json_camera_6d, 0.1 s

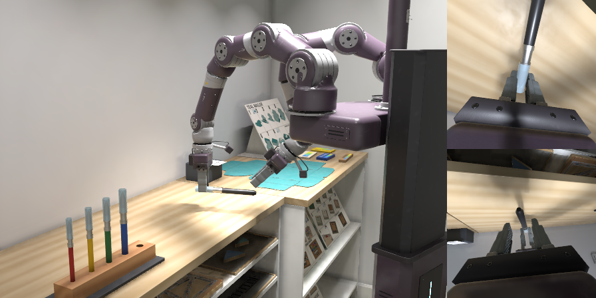R 108 105 1613, -70 67 25, -16 20 -97, 42. L -67 130 1648, 1 98 18, -16 18 -97, 21. Base. Camera 1396, 0 -98 -20
{"right": {"position": [0.108, 0.105, 1.613], "rotation": [0.695, 0.718, 0.030, -0.161, 0.196, -0.967], "gripper": 0.042}, "left": {"position": [-0.067, 0.130, 1.648], "rotation": [0.987, 0.018, -0.162, -0.163, 0.181, -0.970], "gripper": 0.021}, "base": [0.000, 0.000, 0.000]}

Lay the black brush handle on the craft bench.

{"right": {"position": [0.093, 0.120, 1.618], "rotation": [0.696, 0.718, 0.030, -0.161, 0.196, -0.967], "gripper": 0.042}, "left": {"position": [-0.067, 0.130, 1.648], "rotation": [0.987, 0.017, -0.163, -0.163, 0.181, -0.970], "gripper": 0.017}, "base": [0.000, 0.000, 0.000]}
